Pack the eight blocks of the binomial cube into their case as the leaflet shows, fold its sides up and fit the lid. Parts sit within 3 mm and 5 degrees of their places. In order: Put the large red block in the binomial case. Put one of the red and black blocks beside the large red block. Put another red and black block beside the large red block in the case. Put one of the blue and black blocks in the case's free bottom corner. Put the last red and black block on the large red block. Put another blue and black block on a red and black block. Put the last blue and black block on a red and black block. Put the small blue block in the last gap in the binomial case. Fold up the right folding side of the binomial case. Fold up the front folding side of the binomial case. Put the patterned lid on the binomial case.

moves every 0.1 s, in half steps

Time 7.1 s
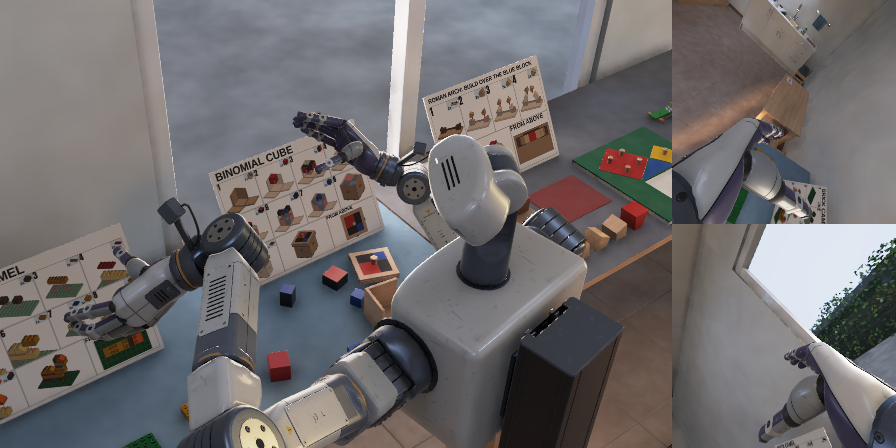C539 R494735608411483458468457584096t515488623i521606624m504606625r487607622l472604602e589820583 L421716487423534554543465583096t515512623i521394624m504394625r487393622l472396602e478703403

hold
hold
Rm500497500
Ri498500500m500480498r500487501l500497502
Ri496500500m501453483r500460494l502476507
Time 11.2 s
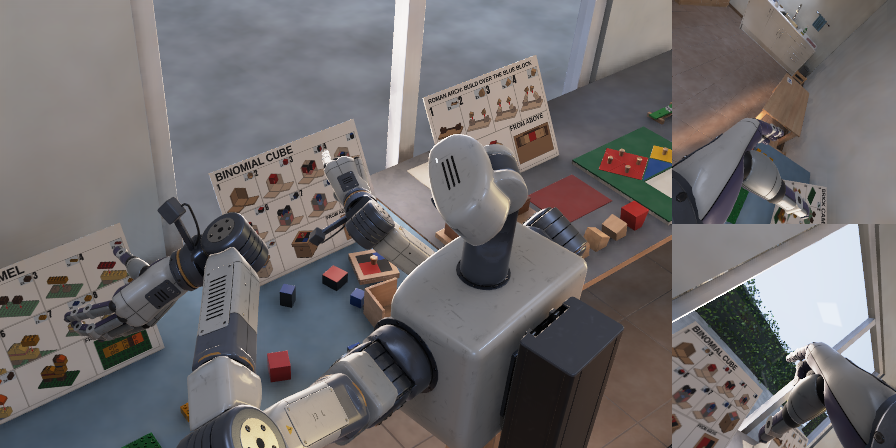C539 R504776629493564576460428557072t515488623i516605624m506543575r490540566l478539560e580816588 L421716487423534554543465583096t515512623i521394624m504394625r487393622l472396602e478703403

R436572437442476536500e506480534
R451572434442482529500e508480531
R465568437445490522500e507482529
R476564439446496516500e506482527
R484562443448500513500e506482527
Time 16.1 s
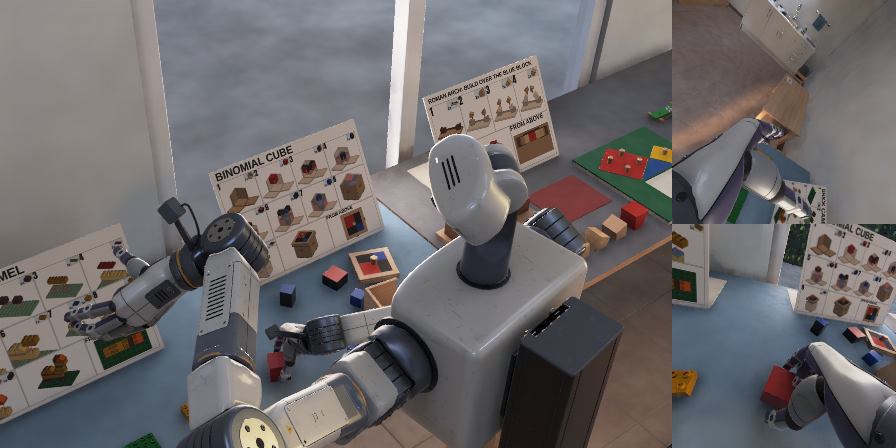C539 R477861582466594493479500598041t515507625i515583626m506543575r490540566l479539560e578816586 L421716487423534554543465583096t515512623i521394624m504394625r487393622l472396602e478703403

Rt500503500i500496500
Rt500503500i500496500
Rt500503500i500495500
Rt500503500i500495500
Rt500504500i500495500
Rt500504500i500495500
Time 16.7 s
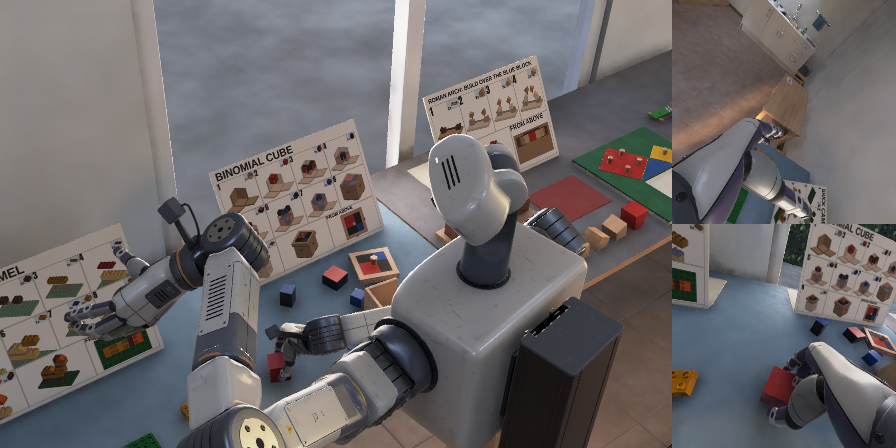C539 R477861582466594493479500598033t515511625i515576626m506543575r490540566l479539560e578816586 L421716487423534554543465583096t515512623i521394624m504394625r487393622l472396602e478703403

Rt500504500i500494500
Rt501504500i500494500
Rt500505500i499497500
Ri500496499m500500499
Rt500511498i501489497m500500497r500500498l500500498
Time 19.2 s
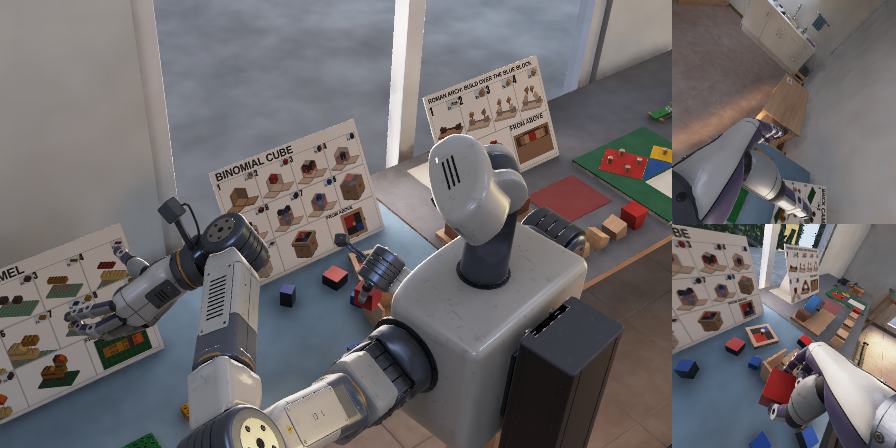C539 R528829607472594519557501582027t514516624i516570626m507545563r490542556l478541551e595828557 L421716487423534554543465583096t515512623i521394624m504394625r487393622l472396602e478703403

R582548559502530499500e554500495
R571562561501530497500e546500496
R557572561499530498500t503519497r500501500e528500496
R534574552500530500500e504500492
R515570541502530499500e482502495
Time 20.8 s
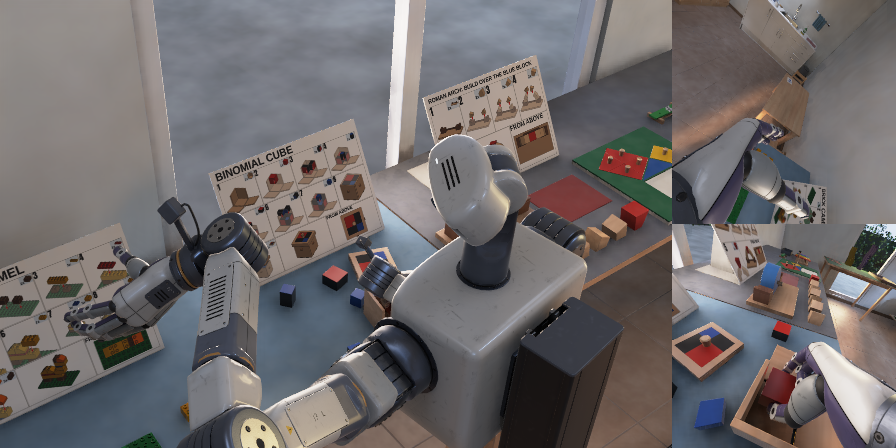C539 R543857628485594530588499547027t515516625i516570626m507545563r490543556l478541551e595828555 L421716487423534554543465583096t515512623i521394624m504394625r487393622l472396602e478703403

R496512508503502501500
R496510505
R498508504
R497504502
R498502501
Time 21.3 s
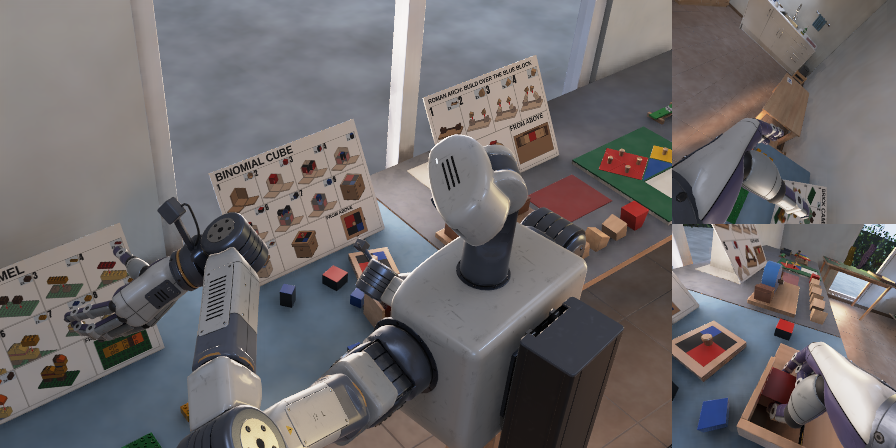C539 R542859629485594532589499546027t515516625i516570626m507545563r490543556l478541551e594828556 L421716487423534554543465583096t515512623i521394624m504394625r487393622l472396602e478703403

hold
hold
Rt501510499i500491498
R500502500t499500500i500499500
Rt500498500i500502500
R501500497t500496500i501504500
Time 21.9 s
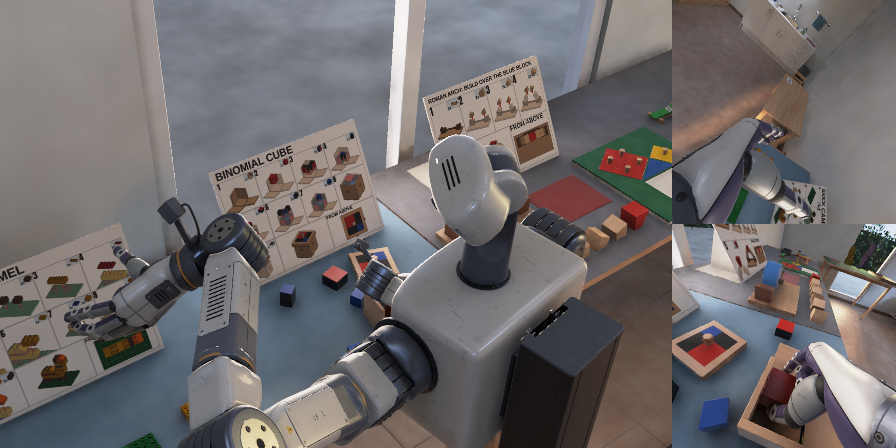C539 R542859629485594532589499546030t515514625i516572626m507545563r490543556l478541551e594828555 L421716487423534554543465583096t515512623i521394624m504394625r487393622l472396602e478703403

R503490493t500495500i500509500m500499503r500499502l500499501
R506480487i500509500m500499507r500500504l501497503
R511478476t500501500i499505500m500498508r500499503l501498505
R513480470t500503500m500499507r500498506
R510488479m500500505r500498505
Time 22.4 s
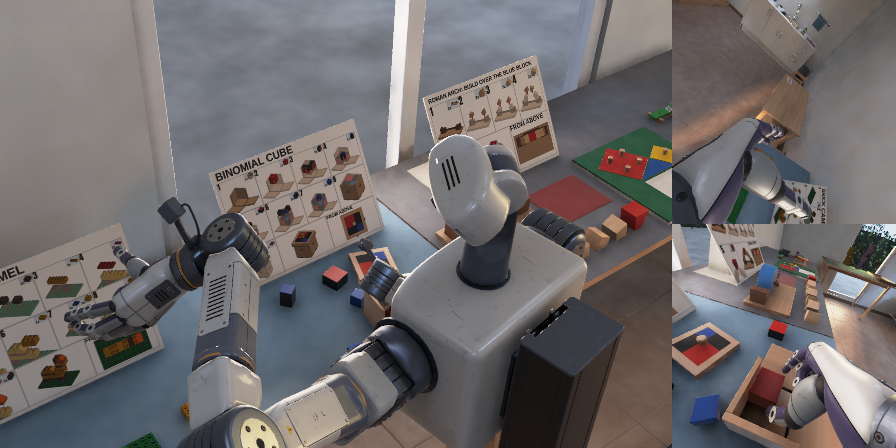C539 R544855624484594532589499546034t515512625i515580626m507543572r490541562l479539556e596829553 L421716487423534554543465583096t515512623i521394624m504394625r487393622l472396602e478703403

R506496491t500502500l500501503
Rr500500502l500500504
Rr500500502l500500502
Rr500500502l500500501
R507498500501492502500t500511500i500488500l501500501e524498503
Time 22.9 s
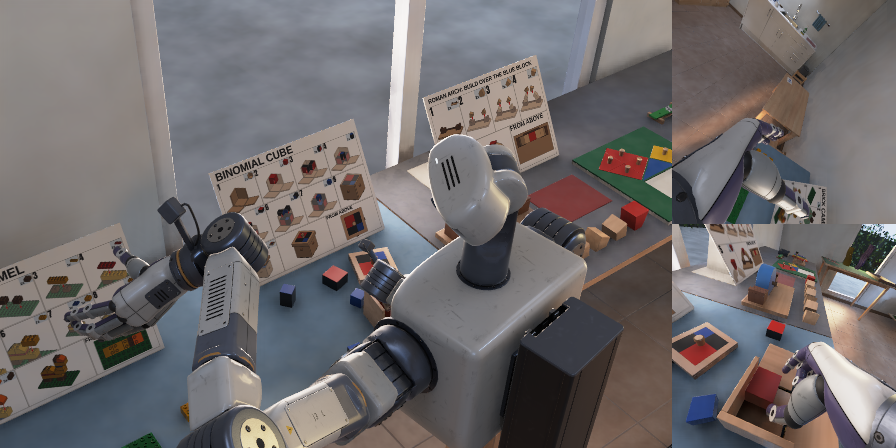C539 R545855624484594532589499547033t515513625i515580626m507544574r490540566l478539559e597829552 L421716487423534554543465583096t515512623i521394624m504394625r487393622l472396602e478703403

R522494497504478502500t500512500e558496500
R534494494505466504500t500511500i500487500e586494496
R539498493505462504500t500503499i500494499e598488493
R538504499505462504500t500508498i501489497m500500499r500500498l500500498
R535512503503462505500t499504500i500495500m500500501r500500499l500499500
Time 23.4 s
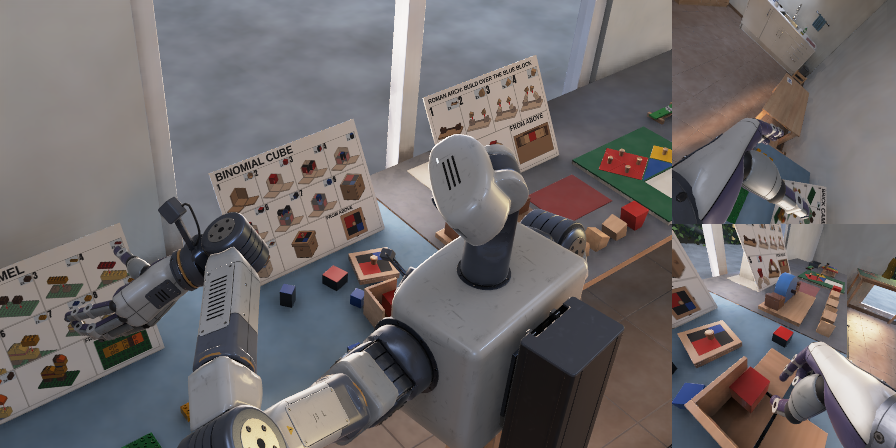C539 R553854623473592529571499570010t515527624i516562624m507544573r490540565l479539559e617826551 L421716487423534554543465583096t515512623i521394624m504394625r487393622l472396602e478703403

R528520506503462505500t500502501r501500500l500500501
R517526511503462505500t500501501r500500501l500500501
R503528512503462505500t500502499i500497499
R491526515502464506500t501515496i502486495m500500498r500500498l500500498e553472532
R481522515502464506500t500503500i500501500m499500500r500500501l501500500
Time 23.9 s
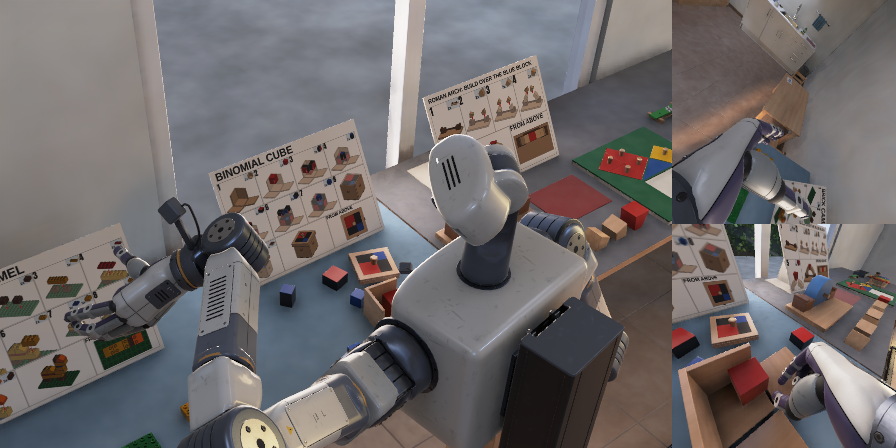C539 R554861626460590520544500590000t515536623i517554623m507544574r490540565l478539559e635819555 L421716487423534554543465583096t515512623i521394624m504394625r487393622l472396602e478703403

R474516515503462508500i499504501r500500501
R473512510502470506500m500500501r500500501l500500501
R473504503
R472500497500496500500
R469498489
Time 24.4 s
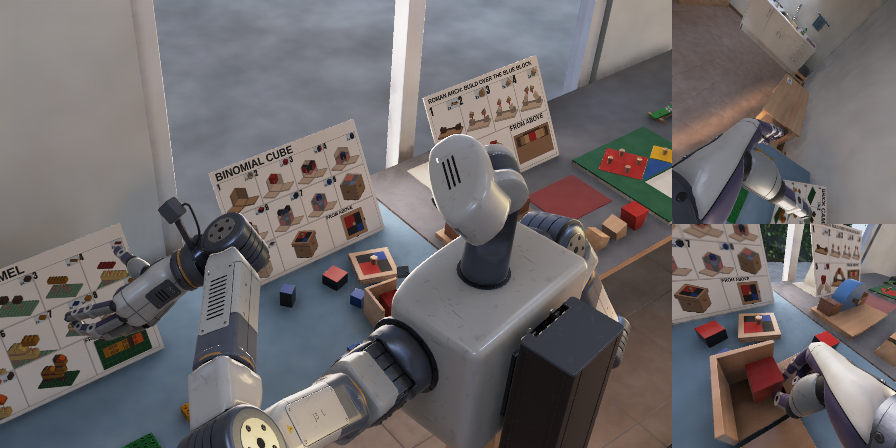C539 R547863627455588513528500596005t515532624i515561625m506544575r490540566l478539560e638817561 L421716487423534554543465583096t515512623i521394624m504394625r487393622l472396602e478703403

R470500487
R468500485
R473500489e478512500
R484500494e488506503
R492500498e494502502
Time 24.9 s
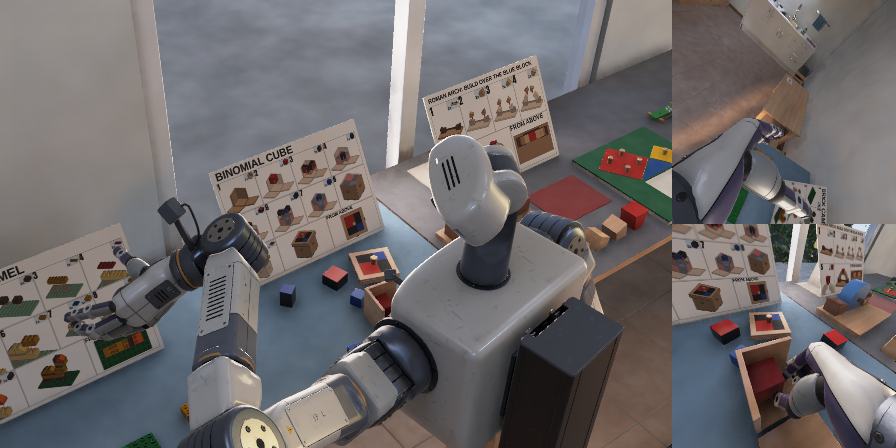C539 R541863624455588514529500596006t514532624i515561625m506544575r490540566l478539560e632820560 L421716487423534554543465583096t515512623i521394624m504394625r487393622l472396602e478703403

Re497500499
Rt501501500
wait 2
R512488507497492488500t501488500i499513500
R520478513493484476500t502473499i500529499
R526474521493478468500t501471499i500528499
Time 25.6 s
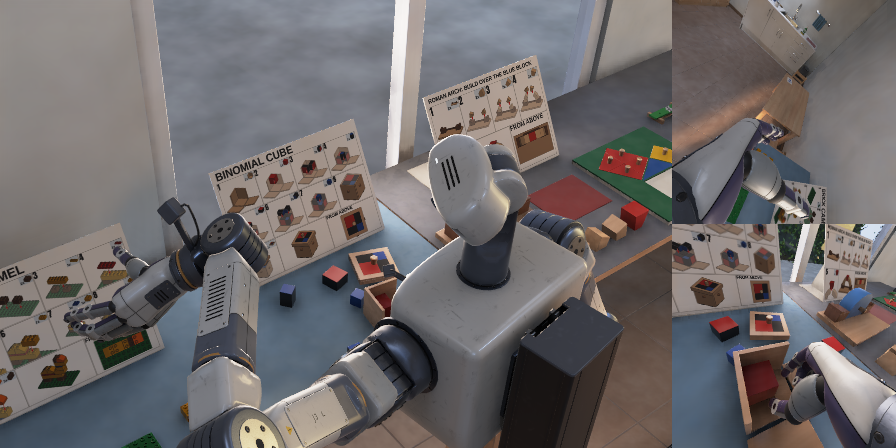C539 R543860625464593508522500598031t516516625i515580625m506544575r490540566l478539560e633819565 L421716487423534554543465583096t515512623i521394624m504394625r487393622l472396602e478703403

R527478526493476468500t499482499i500517499
R526480528495476467500t499494500i500504500
R524480529496478469500
R523482531498478468500e503470563
R525484531500476467500
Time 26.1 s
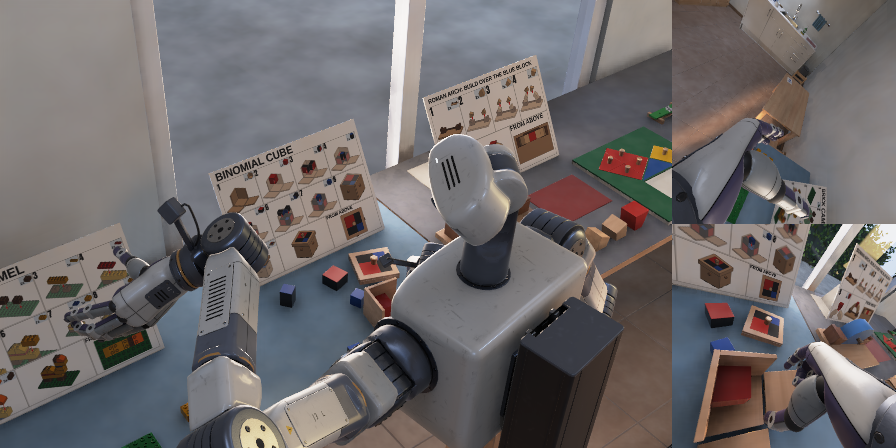C539 R551855632491600501501499600047t515504624i515589625m506544575r490540566l478539560e635812580 L421716487423534554543465583096t515512623i521394624m504394625r487393622l472396602e478703403

R525486531500476467500
R525488531501478468500
R523490531503478469500
R523490531505478468500
R523492531505476468500
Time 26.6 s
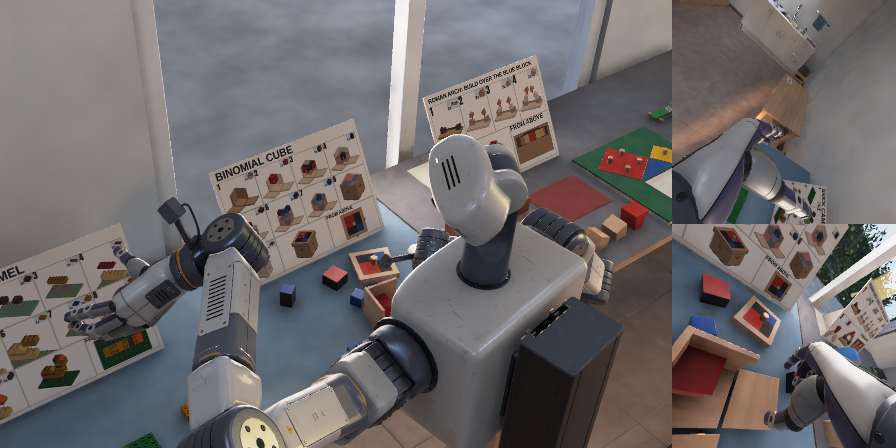C539 R558852640519598504481500598047t515504624i515589625m506544575r490540566l478539560e635805591 L421716487423534554543465583096t515512623i521394624m504394625r487393622l472396602e478703403

R524492532508476468500
R524494532509476470500
R524498529509478470500
R525498531512478471500
R524502529513478470500
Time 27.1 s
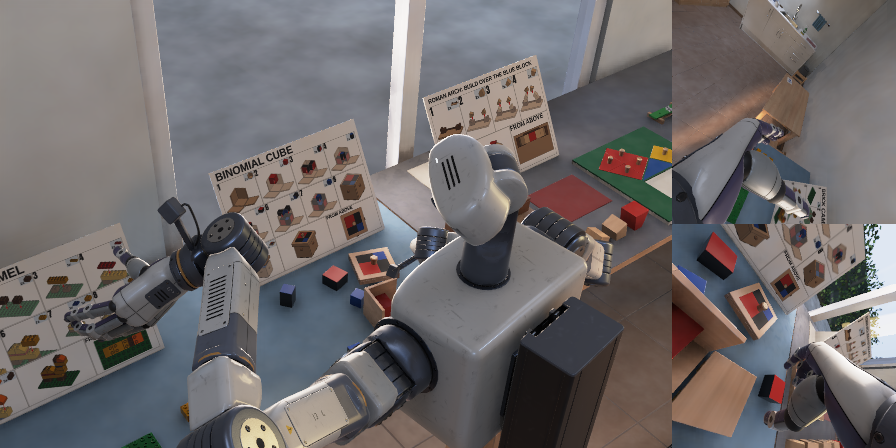C539 R565851649542589519461499592047t515504624i515589625m506544575r490540566l478539560e635800598 L421716487423534554543465583096t515512623i521394624m504394625r487393622l472396602e478703403

R524506529515478471500
R523512528514478474500
R521518524512482478500
R515522516507488486500
R507516507
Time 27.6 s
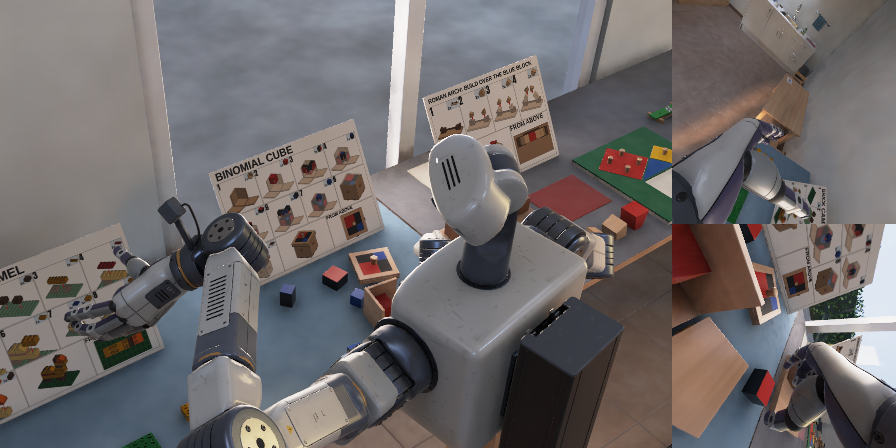C539 R571854655554577534447500585047t515504624i515589625m506544575r490540566l478539560e636797600 L421716487423534554543465583096t515512623i521394624m504394625r487393622l472396602e478703403

R503508501502498499500
R500502500
hold
hold
R503516501
R507532503
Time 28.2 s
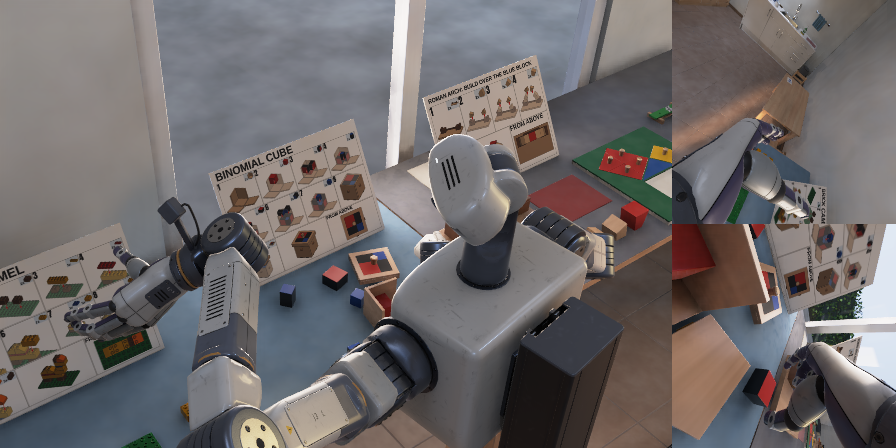C539 R571856656554577534447499585047t515504624i515589625m506544575r490540566l478539560e636797599 L421716487423534554543465583096t515512623i521394624m504394625r487393622l472396602e478703403

R507540503
R507536503
R504528502499498498500
R504522502
hold
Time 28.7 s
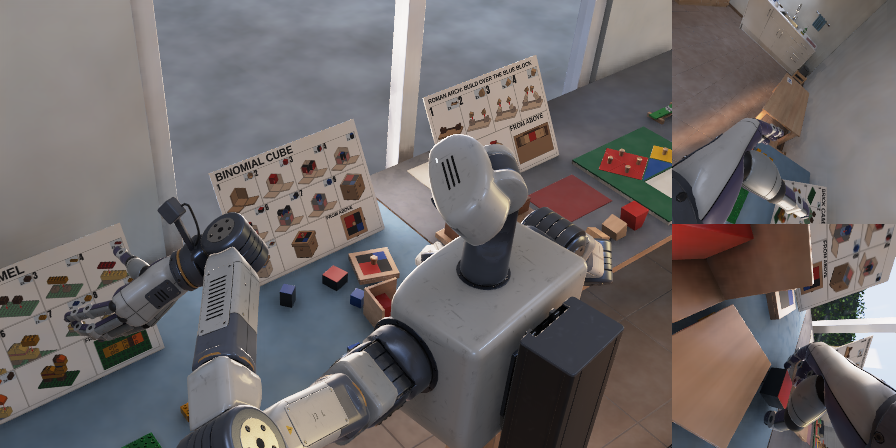C539 R572864656555577534447500584047t515504624i515589625m506544575r490540566l478539560e635800598 L421716487423534554543465583096t515512623i521394624m504394625r487393622l472396602e478703403

hold
hold
Rt500505500i500494500
R500500500
Rt500505500i500494500
Rt500504500i500494500
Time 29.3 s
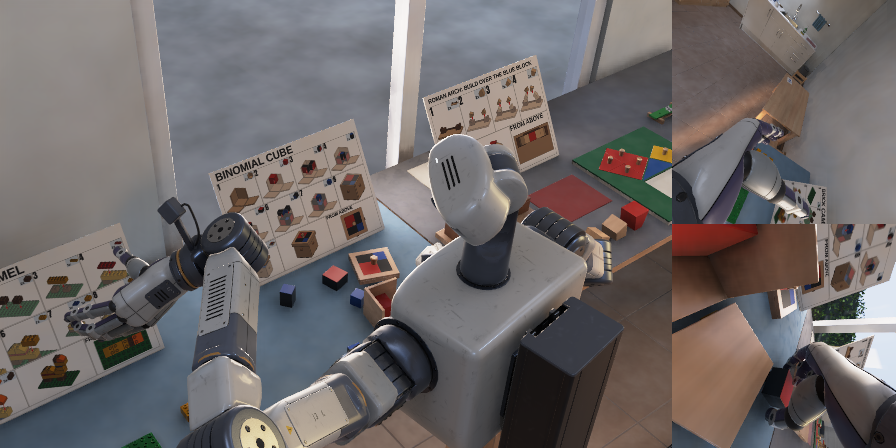C539 R573865656554577534446500584040t515509624i515583625m506544575r490540566l478539560e635800597 L421716487423534554543465583096t515512623i521394624m504394625r487393622l472396602e478703403

Rt500504500i500494500
Rt500504500i500495500
Rt500503500i500495500
Rt500503500i500495500
Rt500504500
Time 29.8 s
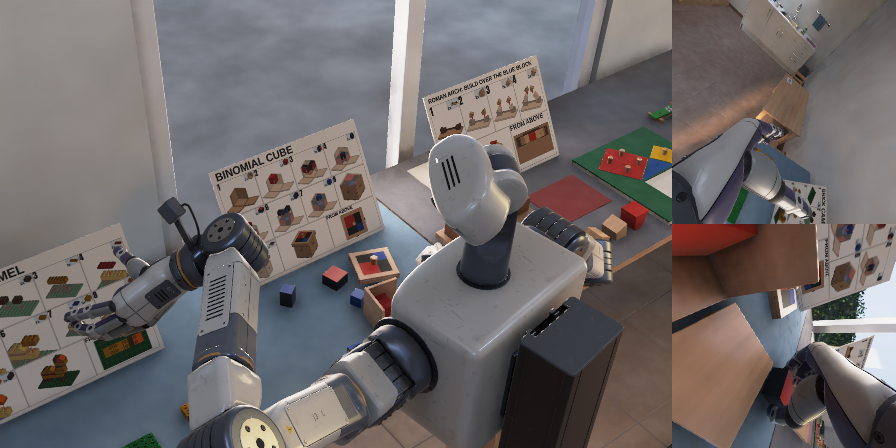C539 R573865656554577534446500584031t515514624i515575625m506544575r490540566l478539560e635800597 L421716487423534554543465583096t515512623i521394624m504394625r487393622l472396602e478703403

Rt500504500i500496500
Rt500504500i500496500
Rt500502500i500498500
Rt501509499i501492499m500500498r500500498l501500498
Rt501515497i502486497m500500497r500500497
R500498500501502502500t501518497i502484496m500500497l501500497e502494506
R500488500497512509500t501518497i502482496m500500497r500500497l501500497
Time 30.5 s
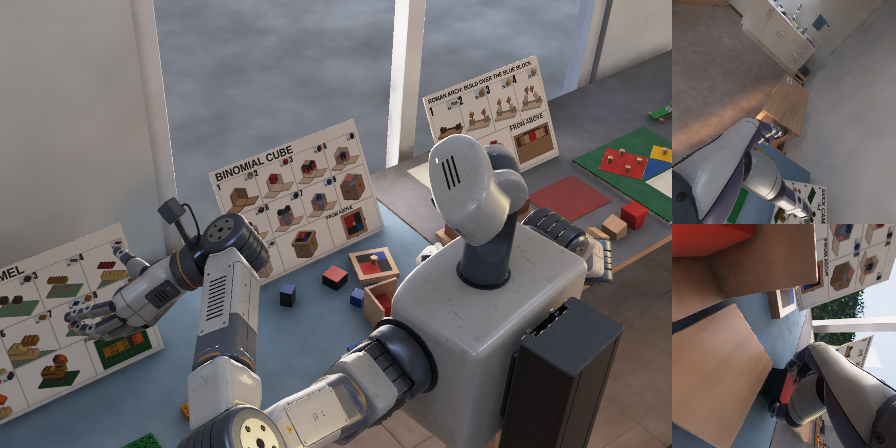C539 R573864656554577534448500585025t515518624i515572625m507544572r490540563l479539557e635799598 L421716487423534554543465583096t515512623i521394624m504394625r487393622l472396602e478703403

R499476503490522518500m500500497r500500497
R500468500487528523500m500500497r500500497l500500498
R499464496488528525500m500500497r500500497l500500498
R497464492490528525500
R495466489490528525500m500500497r500501497l500501498
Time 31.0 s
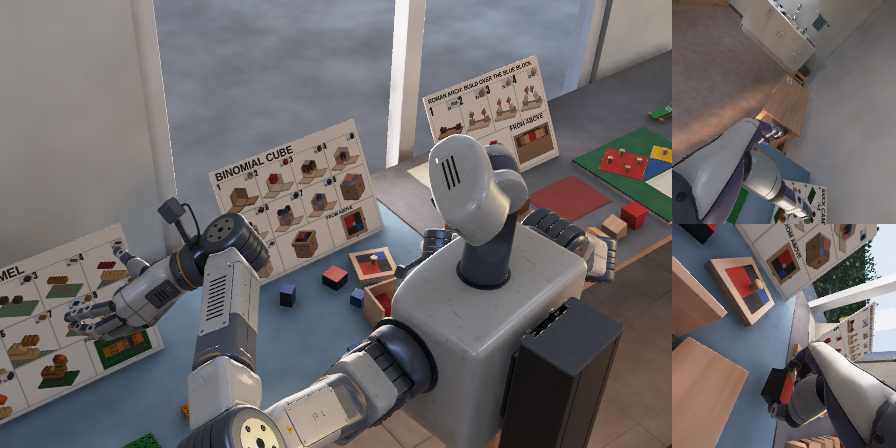C539 R572856655542590514469499595025t515517624i515572625m507544567r491540559l479539554e637798598 L421716487423534554543465583096t515512623i521394624m504394625r487393622l472396602e478703403

R493470486492528524500
R492474481493530526500m500500497l500501498
R490478478496530527500m500501497r499501498
R489480476496528527500
R488482474498528526500
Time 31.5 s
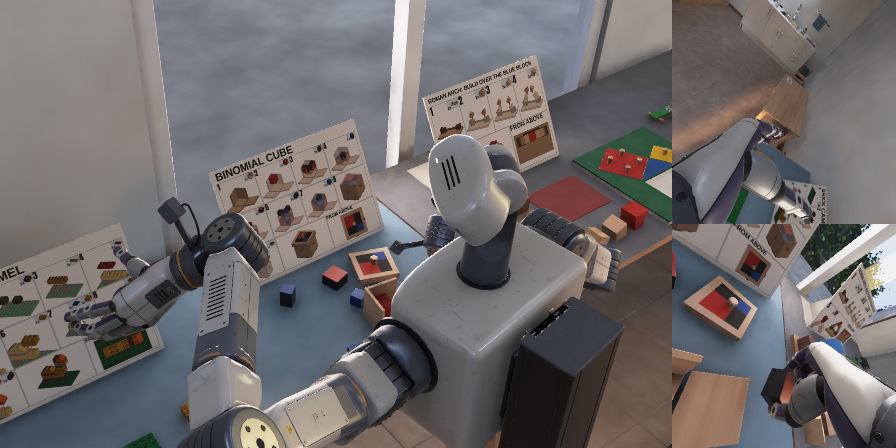C539 R568851649521598501494500600026t515517624i515572625m507545563r490541556l479540552e638800595 L421716487423534554543465583096t515512623i521394624m504394625r487393622l472396602e478703403

R490486473499528527500r500502499l500501499
R488490472500528526500
R488492472503528527500
R487492470503528527500
R487496470505530526500e500524464
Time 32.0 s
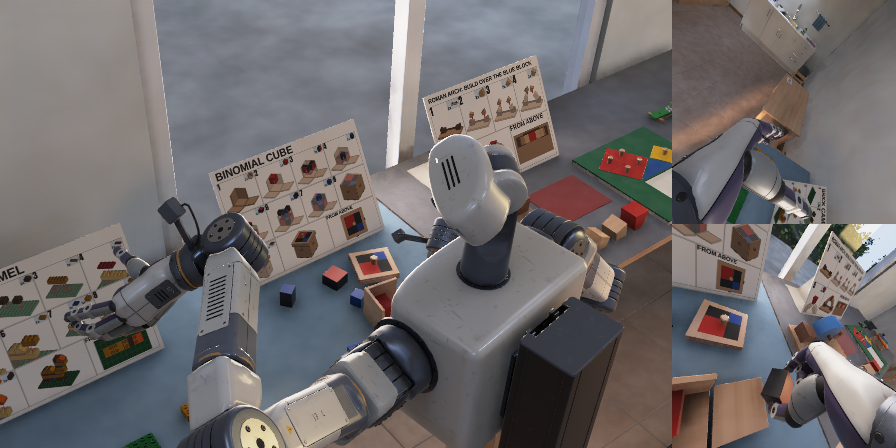C539 R565848641497600501520500598026t515517624i515572625m507545563r490543556l478541551e639806587 L421716487423534554543465583096t515512623i521394624m504394625r487393622l472396602e478703403

R486498468507530524500
R485498469508528526500
R486500468509528525500
R485502467510528527500
R484504465512528526500
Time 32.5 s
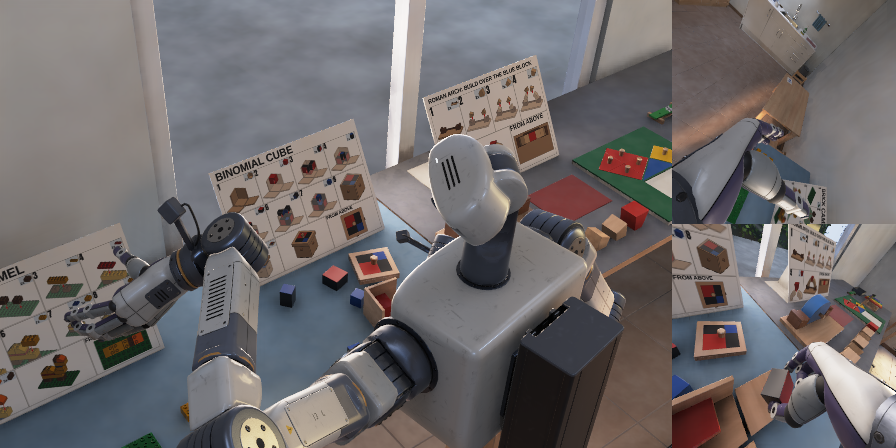C539 R560848634476596512544500590026t515517624i515572625m507545563r490543556l478541551e637813575 L421716487423534554543465583096t515512623i521394624m504394625r487393622l472396602e478703403

R485504467513528523500
R483506468514528522500
R482508466515528523500e481524446
R481510467517530522500e478522445
R481512467516530521500e475522444
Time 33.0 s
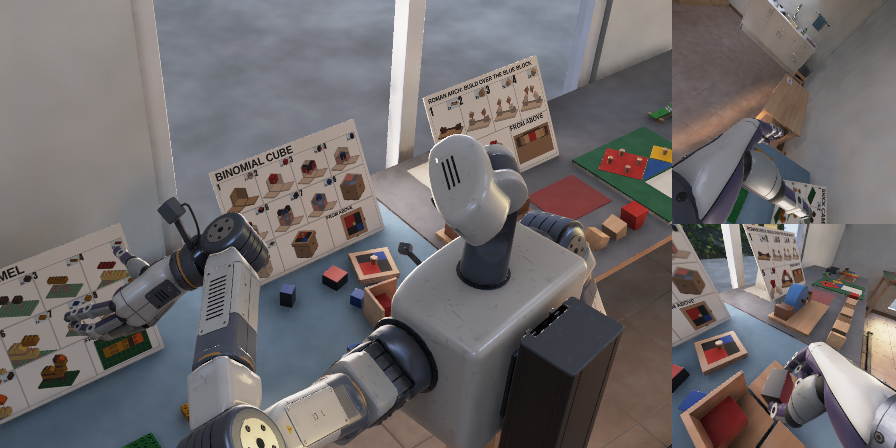C539 R555849626463587532565500576026t515517624i515572625m507545563r490543556l478541551e633820561 L421716487423534554543465583096t515512623i521394624m504394625r487393622l472396602e478703403

R482512469518528519500
R482514469519528518500
R480516470521528517500
R478520471521528517500
R479522476523528516500e462514468
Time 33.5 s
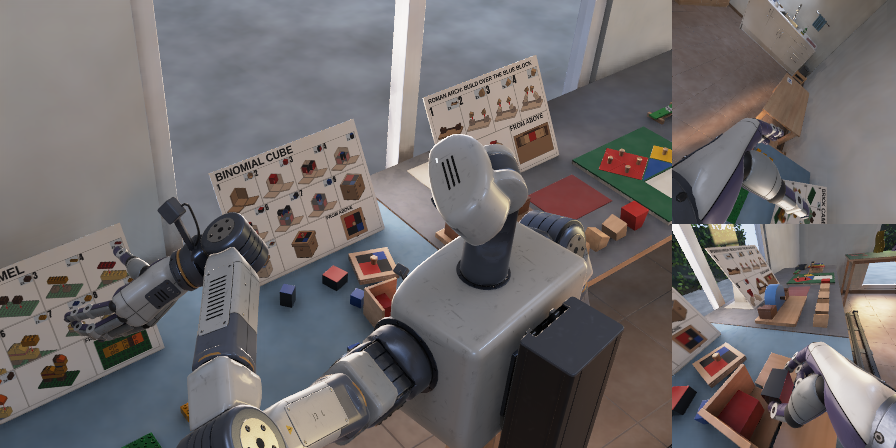C539 R550853619461573556582500557026t515517624i515572625m507545563r490543556l478541551e624824546 L421716487423534554543465583096t515512623i521394624m504394625r487393622l472396602e478703403

R480524480522526515500e468512495
R483520489517520511500e474508508
R488516496509512506500
R493510500
hold
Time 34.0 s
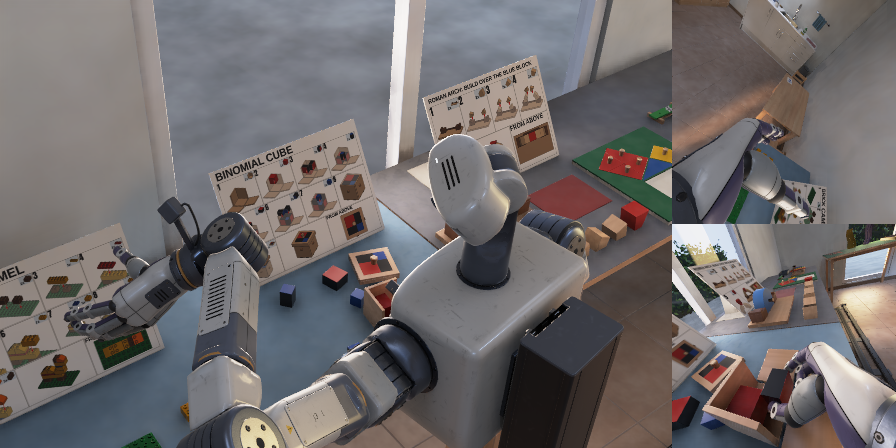C539 R547857618465564568589500546026t515517624i515572625m507545563r490543556l478541551e618826545 L421716487423534554543465583096t515512623i521394624m504394625r487393622l472396602e478703403

hold
hold
R499504503
R499510506
R496512505502500499500
R496512505
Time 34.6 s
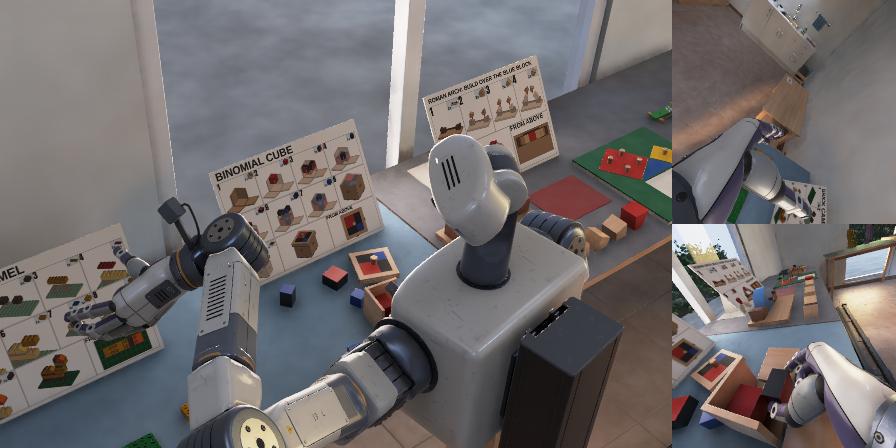C539 R547858619465564568589500546026t515517624i515572625m507545563r490543556l478541551e618826546 L421716487423534554543465583096t515512623i521394624m504394625r487393622l472396602e478703403

R496510505
R498508504501500502500
R498506501
hold
hold
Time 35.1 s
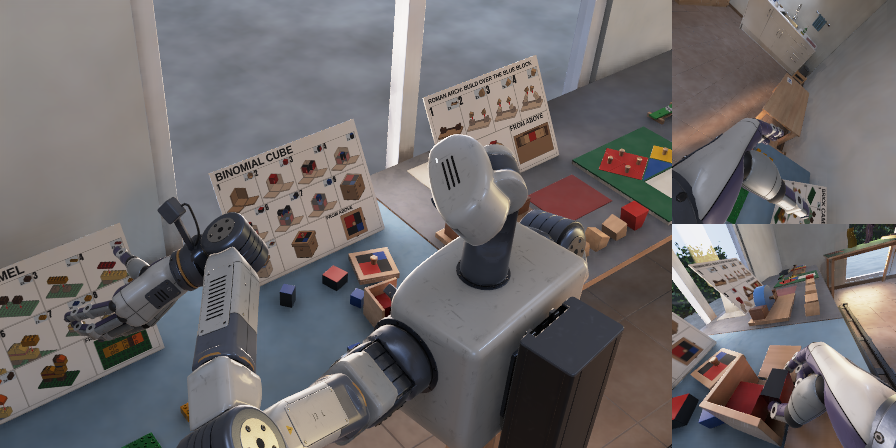C539 R546860620464563569589500546026t515517624i515572625m507545563r490543556l478541551e617827546 L421716487423534554543465583096t515512623i521394624m504394625r487393622l472396602e478703403

hold
Rt501509499i501491499
R500502500t499500500i500499500
Rt500498500i500502500
R502500496t500496500i500504500
R506496487t500495500i500507500m500499503r500499502l500499501
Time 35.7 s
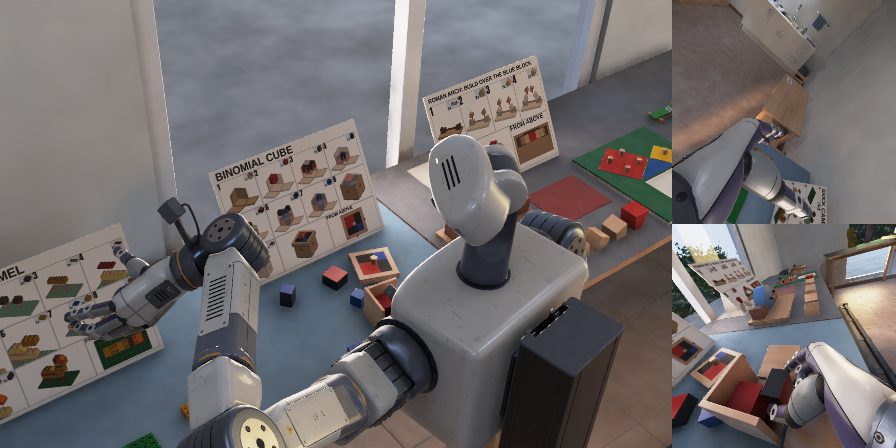C539 R546860619464564569589500546031t515514624i515575626m507545563r490543556l478541551e617827546 L421716487423534554543465583096t515512623i521394624m504394625r487393622l472396602e478703403

R512492478t500496500m500500506r500497503l501498505
R515492471t501500500m500500506r500498506l500499504
R517492467t500502500i500501500m500500506r500499504l500499503
R510496479t500502500m500499505l500500502
R504498492m500499504r500500502
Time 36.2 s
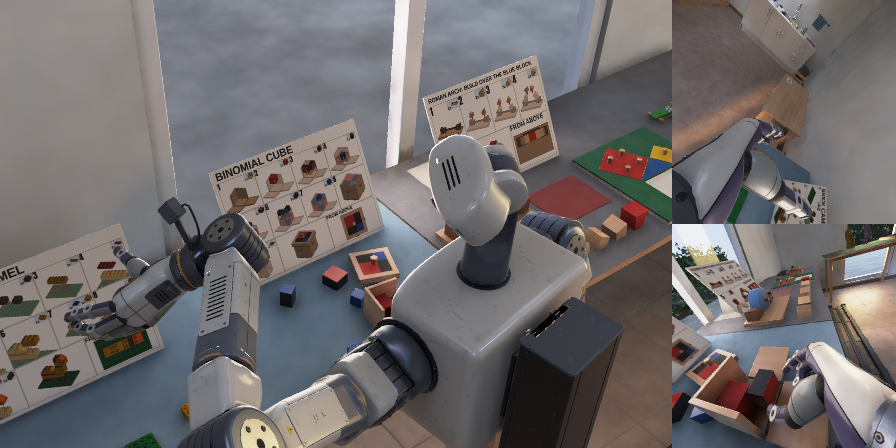C539 R549859613464563568589500546033t515514624i515580626m507543572r490541561l478539556e621825541 L421716487423534554543465583096t515512623i521394624m504394625r487393622l472396602e478703403

Rm500500503l501500502
Rr500500502
Rr500500502l500500502
R503502501498492497500t500512500i500488500r500500503l500500503e516496513
R509502503492480496500
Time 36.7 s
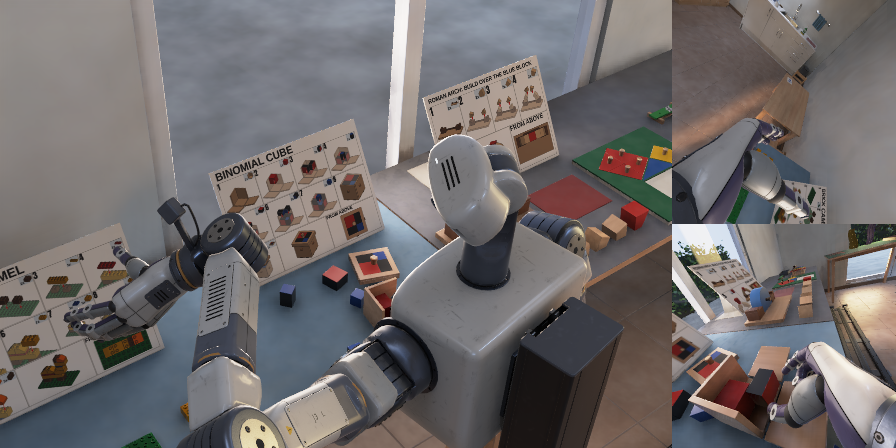C539 R550859613463565566587499550025t515519625i515574626m507544574r490541565l478539559e622825542 L421716487423534554543465583096t515512623i521394624m504394625r487393622l472396602e478703403

R514502507488472493500t500511500i500487500
R515502512487468492500t500511500
R510504512486466490500t500503500i500494500
R510504512488466489500t500504500i500495500
R509504513488468489500t500502499i500495499e548472547
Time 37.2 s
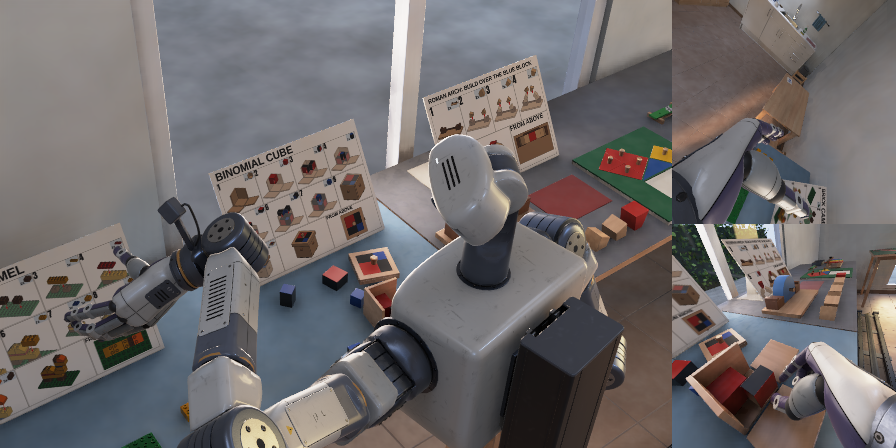C539 R552860615453575547570499572009t515529625i515563626m507544574r490541566l478539560e635820550 L421716487423534554543465583096t515512623i521394624m504394625r487393622l472396602e478703403

R509504513490468488500t501510497i502489497m500500498r500500498l500500498e544470552
R507504514490468488500t500503499i500496499m499500500r500499500l500500499e540470553
R507506514491468487500t501506498i501494498m500500498r500500499l501500498e536468551
R503506515491468487500t501508498i501492497m500500497r500500497l501500497e530468552
R501506516491468487500t499497501i499505501m500500501r500500501l500500501e526466554
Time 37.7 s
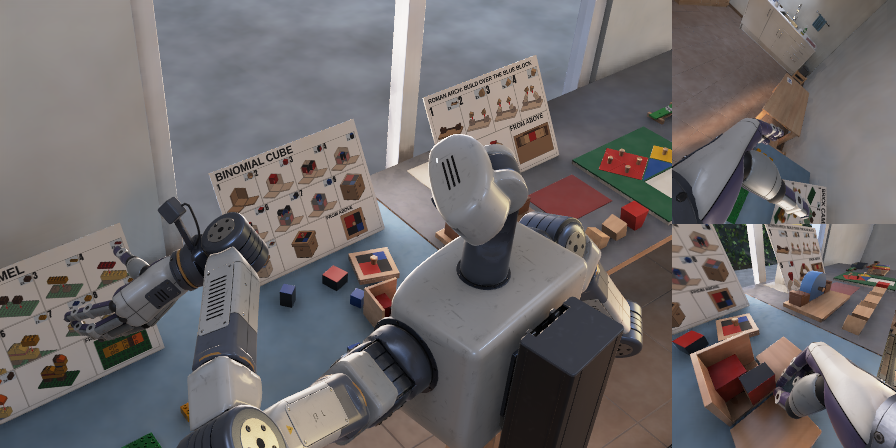C539 R554862618451583526547500588000t516539622i517552622m506544571r490540563l479539557e645812563 L421716487423534554543465583096t515512623i521394624m504394625r487393622l472396602e478703403

R498504516493468486500t499495502l500500502e522468555
R496502515495468484500m500500502r500500502l500500502e515470555
R488502510495474489500m500500501r500500501l500500501
R482500505
R474500498
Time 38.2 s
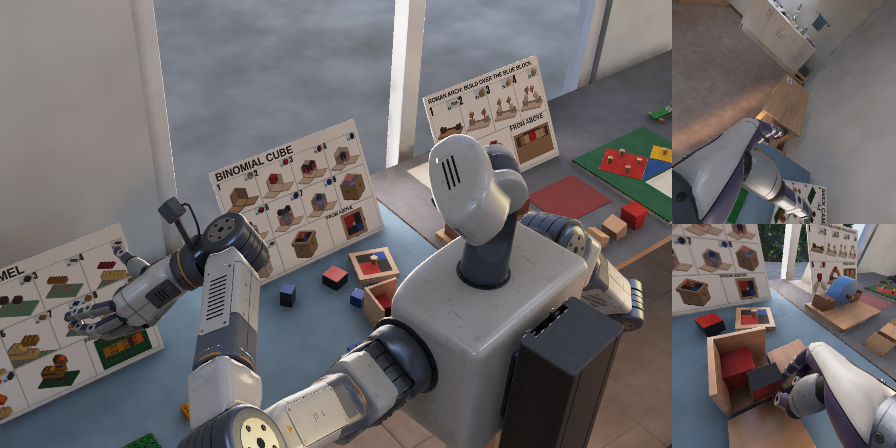C539 R551863620455588513528500596005t515533624i516561625m506544574r490540566l478539560e647807574 L421716487423534554543465583096t515512623i521394624m504394625r487393622l472396602e478703403

R473500492
R471500488
R472500487
R476500489
R484500494
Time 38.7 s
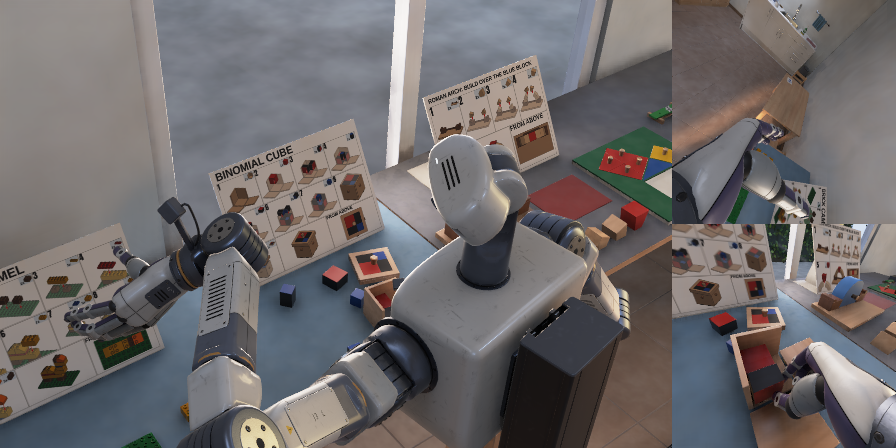C539 R544863617455588513528500596005t515532624i516561625m506544574r490540566l478539560e641812573 L421716487423534554543465583096t515512623i521394624m504394625r487393622l472396602e478703403

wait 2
Ri500501500
hold
Ri500501501
R502498499501500497500t501493500i500507500
R509484499498490489500t501478500i500518500
R516466499495480482500t500471500i499526500e518468546
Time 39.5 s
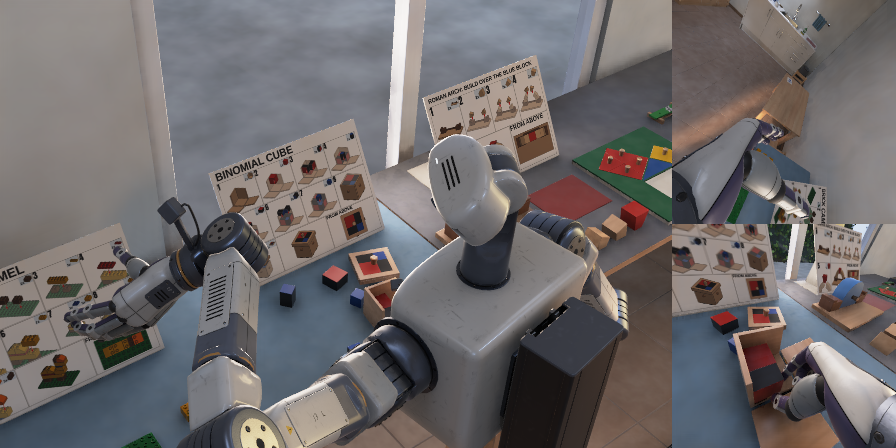C539 R545862617457590512526500597015t515525624i516568625m506544574r490540566l478539560e641812573 L421716487423534554543465583096t515512623i521394624m504394625r487393622l472396602e478703403

R520450501495474474500t500479500e519458562
R515442504496472472500
R503440512496472472500t500498500
R487442520497472473500
R473450528500472474500
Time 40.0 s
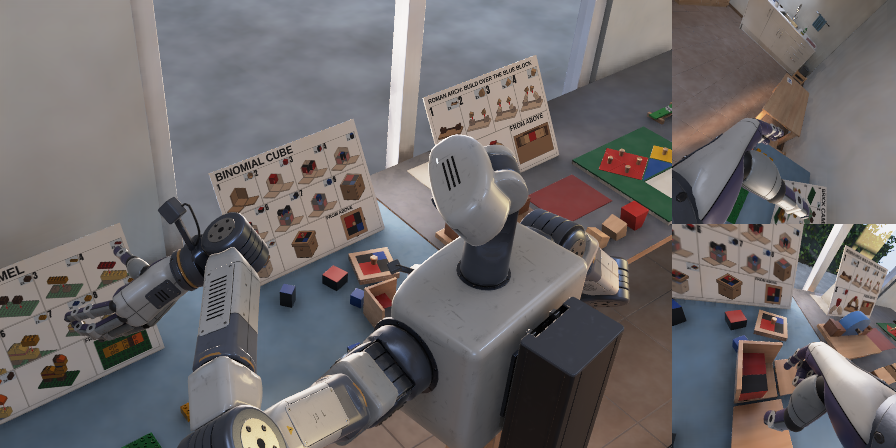C539 R547848618478597501502500600047t515505624i515589626m506544574r490540566l478539560e641803589 L421716487423534554543465583096t515512623i521394624m504394625r487393622l472396602e478703403

R463458534501472473500
R455468537501472473500
R448476537504472473500
R445484536507472474500
R445488536507474474500e427496539
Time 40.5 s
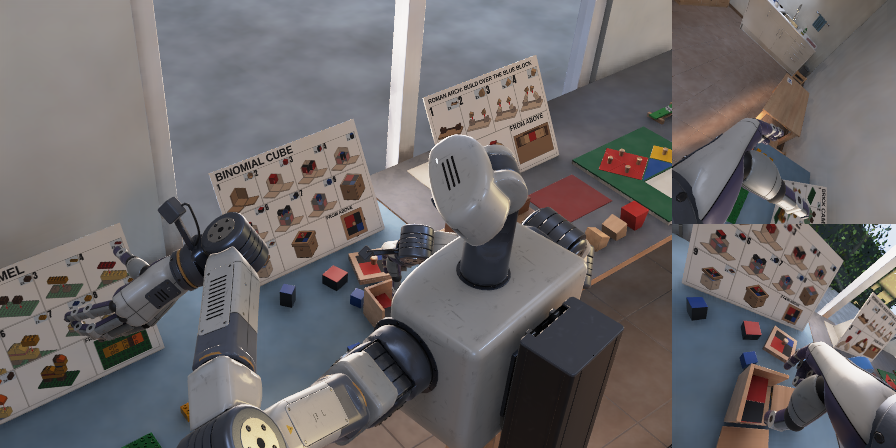C539 R537840627501600501477499597046t515505625i515589626m506544574r490540566l478539560e625803600 L421716487423534554543465584096t515512623i521394624m504394625r487393622l472396602e478703403

R445492536507474474500
R445496536508472476500
R444500535511472476500
R444502535513472477500
R446508534513472477500
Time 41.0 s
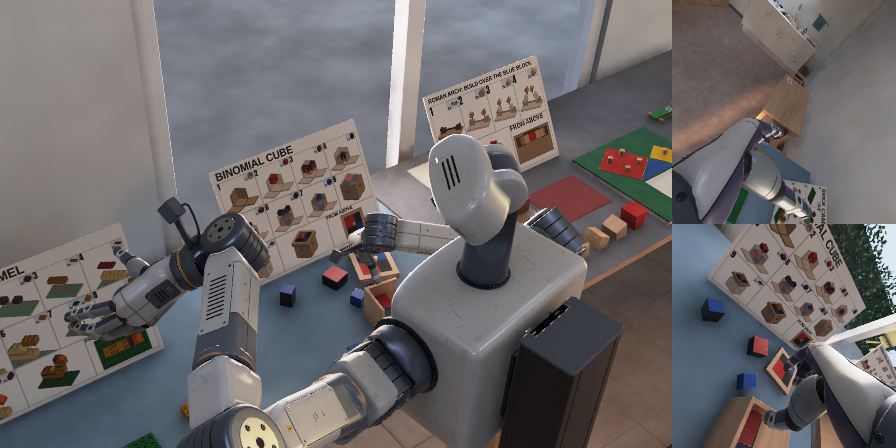C539 R523840637522597512455500589046t515505625i515589626m506544574r490540566l478539560e607802608 L421716487423534554543465584096t515512623i521394624m504394625r487393622l472396602e478702403

R446512534513472477500
R446516534515472478500
R449520531516474480500
R452526532518472481500
R455532530519472482500
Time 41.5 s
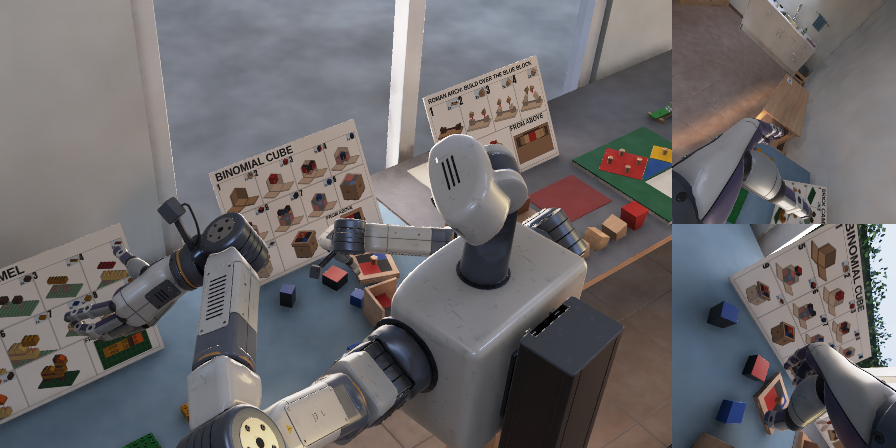C539 R510844646536588531434500575046t515505625i515589626m506544574r490540566l478539560e592800610 L421716487423534554543465584096t515512623i521394624m504394625r487393622l472396602e478702403

R462542525519472482500
R469548523518474483500
R481546515516478487500e484500498
R492536510512484492500
R499520503
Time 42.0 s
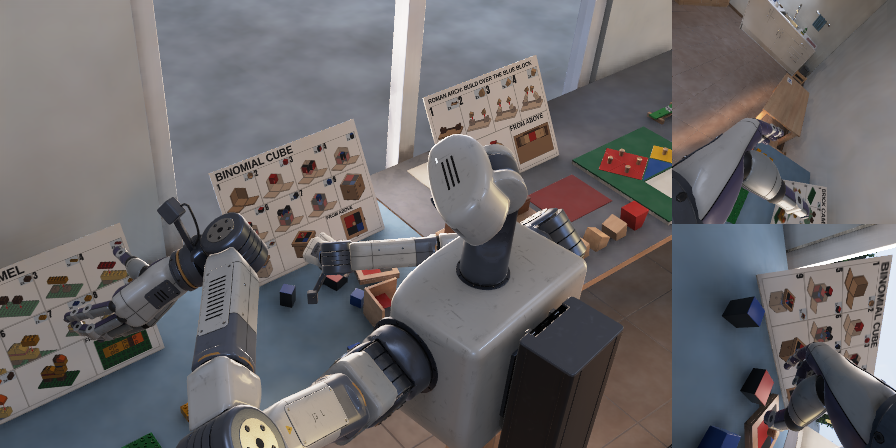C539 R504854652539577551420500561046t515505625i515589626m506544574r490540566l478539560e586800609 L421716487423534554543465583096t515512623i521394624m504394625r487393622l472396602e478703403

hold
hold
R500500500
hold
R501510502
R503526505
